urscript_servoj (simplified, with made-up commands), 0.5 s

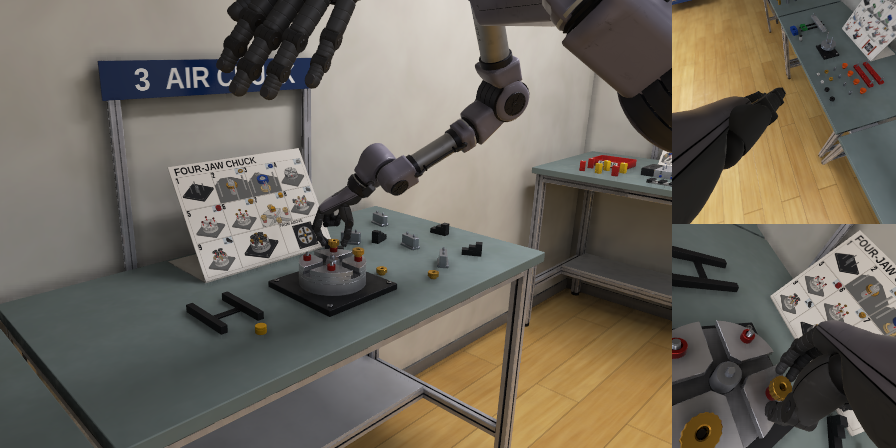R joints -33 17 93 -15 -30 49, 256 -412 951, -1 -1 -100, 91 -41 -1, 34, tips 15 22 125, 23 71 125, 5 71 125, -11 40 66, -27 38 60. L joints 21 46 134 57 -113 81, 447 331 1402, -6 -50 -87, -78 -52 35, 29, tips 55 -104 74, 30 -143 97, 5 -154 102, -20 -144 98, -44 -120 88. Torso joints 768. Base. Camera 556 882 1410, -22 -93 -30, -97 23 1
right: servoj([-0.5749, 0.2970, 1.6256, -0.2671, -0.5296, 0.8509])
right: rq_move(166)
right: set_thumb([0.015, 0.022, 0.125])
right: set_index([0.023, 0.071, 0.125])
right: set_middle([0.005, 0.071, 0.125])
right: set_ring([-0.011, 0.040, 0.066])
right: set_little([-0.027, 0.038, 0.060])
left: servoj([0.3669, 0.8084, 2.3376, 0.9976, -1.9659, 1.4216])
left: rq_move(177)
left: set_thumb([0.055, -0.104, 0.074])
left: set_index([0.030, -0.143, 0.097])
left: set_middle([0.005, -0.154, 0.102])
left: set_ring([-0.020, -0.144, 0.098])
left: set_little([-0.044, -0.120, 0.088])
set_torso([0.768])
set_base([0.000, 0.000, 0.0000])

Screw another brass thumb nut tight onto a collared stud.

right: servoj([-0.5758, 0.5721, 1.6897, 0.8992, -0.5073, -0.5613])
right: rq_move(167)
right: set_index([0.022, 0.072, 0.126])
right: set_ring([-0.012, 0.039, 0.065])
left: servoj([0.3671, 0.8071, 2.3380, 0.9957, -1.9667, 1.4211])
left: rq_move(178)
left: set_index([0.031, -0.143, 0.097])
left: set_middle([0.005, -0.153, 0.102])
left: set_little([-0.045, -0.122, 0.086])
